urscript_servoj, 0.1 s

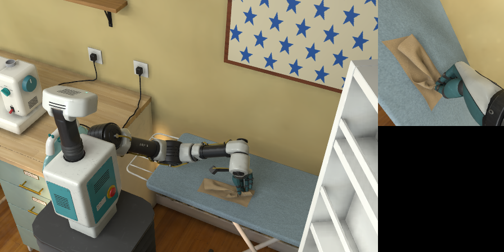R joints 153 138 86 -11 -113 -100, -422 -451 49, -23 12 -96, 36 -91 -20, 0, tips 18 40 124, 21 52 126, 5 46 124, -13 49 122, -28 51 110. Torso joints 350. Camera -783 784 1490, 33 -68 -65, -90 -44 1
servoj([2.6705, 2.4157, 1.5023, -0.1841, -1.9756, -1.7522])
rq_move(255)
set_thumb([0.018, 0.040, 0.124])
set_index([0.021, 0.052, 0.126])
set_middle([0.005, 0.046, 0.124])
set_ring([-0.013, 0.049, 0.122])
set_little([-0.028, 0.051, 0.110])
set_torso([0.350])

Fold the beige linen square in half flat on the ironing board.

rq_move(221)
set_thumb([0.015, 0.029, 0.124])
set_index([0.021, 0.064, 0.126])
set_middle([0.004, 0.061, 0.125])
set_ring([-0.013, 0.065, 0.122])
set_little([-0.028, 0.066, 0.110])
